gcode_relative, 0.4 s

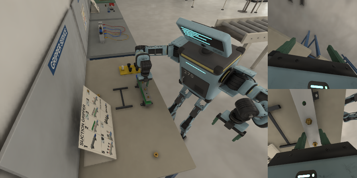R 442 -217 113, 0 0 -100, -92 39 0, 44. L 354 391 191, 0 0 -100, 0 100 0, 110. Base. Camera 980 397 877, -41 -58 -70, -82 57 1

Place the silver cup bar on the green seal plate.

T1 G91 G1 X0.2 Y-0.6 Z-3.7 A0.0 B0.0 C0.0 S33.6
